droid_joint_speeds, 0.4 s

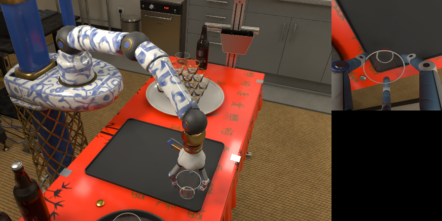R joints 10 74 -27 50 30 61 -74, 644 -225 75, 0 0 -100, 77 64 0, 76, tips 0 -52 147, 37 20 147, -37 21 147. Torso joints 576. Base. Camera 822 -900 865, -30 75 -58, 93 38 1

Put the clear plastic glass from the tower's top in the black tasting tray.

[0.01, 0.05, 0.01, -0.03, 0.00, -0.03, 0.01, 0.57, 0.000, 0.000, 0.000, 0.000, 0.000, 0.000, 0.000, 0.000, 0.000, 0.000, 0.000, 0.000, 0.000]
